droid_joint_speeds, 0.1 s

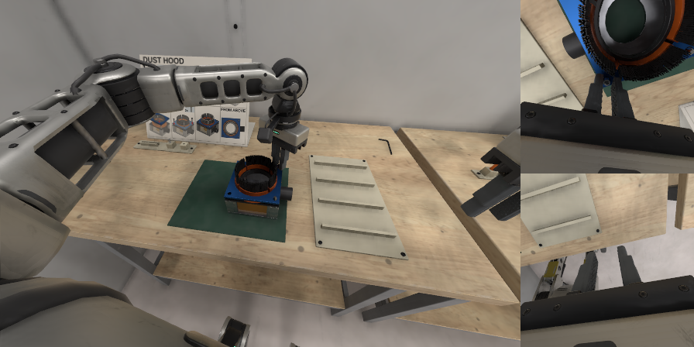R joints 100 65 -80 119 -77 105 48, 363 -263 179, 0 0 -100, 14 -99 0, 30. L joints 92 25 -90 89 -88 91 -143, 472 82 90, 0 0 -100, 45 89 0, 13. Torso joints 432. Base. Head 17 45. Camera 118 24 404, 67 21 -71, 30 -95 0

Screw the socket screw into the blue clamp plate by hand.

[0.00, 0.00, 0.00, 0.00, 0.00, 0.00, 0.00, 0.72, 0.18, 0.01, -0.25, 0.03, 0.17, -0.17, 2.21, 0.88, 0.001, 0.000, 0.000, 0.00, 0.00, 0.00]
